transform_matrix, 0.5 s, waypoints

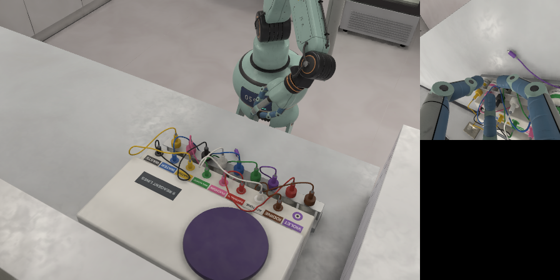R 416 144 199, 7 -58 -81, 76 56 -34, 24, tips 0 -20 147, 17 10 147, -18 10 147. Base. Camera 1347 487 1027, -62 -35 -70, -49 87 1
matrix: -0.650 0.757 0.067 0.416 0.592 0.560 -0.579 0.144 -0.476 -0.337 -0.812 0.199; gripper: 0.024; thumb: 0.000 -0.020 0.147; index: 0.017 0.010 0.147; middle: -0.018 0.010 0.147
base: 0.000 0.000 0.000

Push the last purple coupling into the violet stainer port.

matrix: -0.853 0.474 -0.219 0.423 0.489 0.578 -0.653 0.101 -0.183 -0.664 -0.725 0.103; index: 0.018 0.011 0.147; middle: -0.018 0.010 0.146
